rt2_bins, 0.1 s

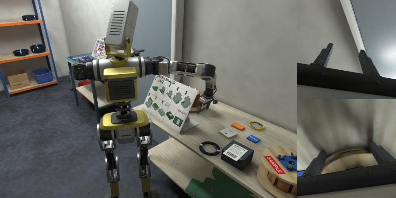R 156 -599 815, 18 10 -98, -51 86 0, 100. L 405 -205 1205, 50 -87 0, 71 41 57, 62. Base. Camera -1141 11 1620, 88 -13 -46, -16 -99 -2

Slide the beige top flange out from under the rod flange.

0 130 129 128 128 128 128 23 128 128 128 128 128 128 110 128 128 128
